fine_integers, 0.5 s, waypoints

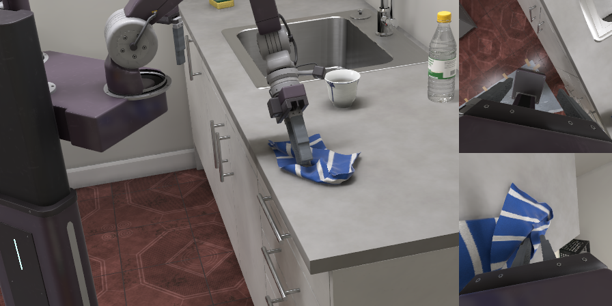R 166 -528 31, -43 -48 -76, -50 -57 65, 24. L 343 -24 128, 0 0 -100, 0 -100 0, 110. Camera -1067 -1239 787, 72 53 -46, 55 -83 -9
16623,-52791,3128,23058,-8713,-3217,2395,34344,-2363,12776,-31395,-2,29,11000

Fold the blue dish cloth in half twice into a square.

15625,-53915,2825,23130,-8774,-3091,2395,34330,-2354,12784,-31406,-1,20,11000
